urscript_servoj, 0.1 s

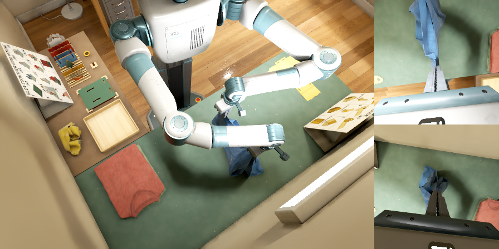R joints 89 -3 -95 68 90 -85 60, 643 121 346, 0 0 -100, 19 -98 0, 3. L joints 92 27 -100 131 -95 82 -65, 419 80 345, -1 0 -100, 19 -98 -1, 3. Torso joints 933. Base. Camera 784 -276 1452, -32 14 -94, 38 92 1
servoj([1.5480, -0.0453, -1.6546, 1.1921, 1.5771, -1.4813, 1.0494]) # right
rq_move(249) # right
servoj([1.6037, 0.4759, -1.7478, 2.2928, -1.6508, 1.4347, -1.1311]) # left
rq_move(250) # left
set_torso([0.933])
set_base([0.000, 0.000, 0.0000])

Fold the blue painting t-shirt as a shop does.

servoj([1.5058, 0.0148, -1.6738, 1.2308, 1.5419, -1.4475, 1.0311]) # right
rq_move(252) # right
servoj([1.5425, 0.3998, -1.7753, 2.2257, -1.7239, 1.4175, -1.1093]) # left
rq_move(251) # left
set_base([0.000, 0.000, 0.0006])
